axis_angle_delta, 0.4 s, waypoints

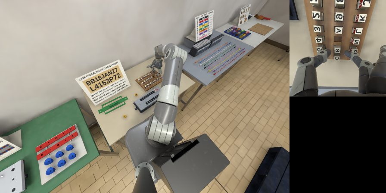R 645 -402 69, 1 0 -100, 99 13 1, 40, tips 0 -33 176, 30 124 157, 0 31 178, -30 124 157. Base. Camera 0 122 872, 46 -26 -85, -50 -87 0

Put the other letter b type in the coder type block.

position: -0.1 -0.1 -2.0; rotation: -0.26 -0.23 0.94 0.3; gripper: 1.6; thumb: 0.0 1.0 0.0; index: 0.0 -0.1 0.1; middle: 0.0 -1.1 0.0; ring: 0.0 -0.1 0.1
